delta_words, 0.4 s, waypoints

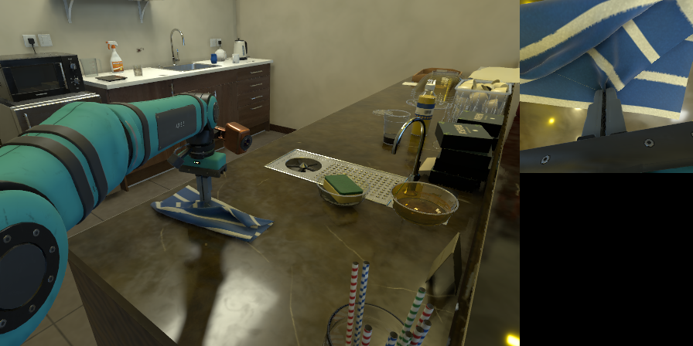R -142 408 703, 0 100 0, -94 0 33, 2. Camera 424, 0 44 90, 100 0 0

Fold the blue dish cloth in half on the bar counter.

R right 0 open 1
